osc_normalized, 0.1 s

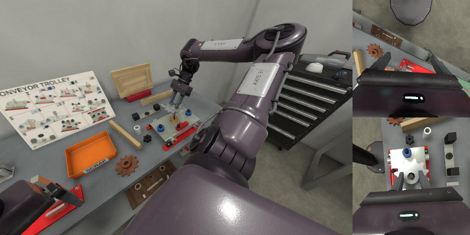R 341 -524 163, 20 46 -87, 92 -40 0, 40. L 319 29 223, 0 0 -100, 0 100 0, 110. Camera 92 -77 537, 34 -65 -68, -89 -46 0

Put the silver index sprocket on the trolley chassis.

[-0.003, 0.003, -0.009, 0.000, 0.000, 0.000, 1.00, 0.000, 0.000, 0.000, 0.000, 0.000, 0.000, -1.00]
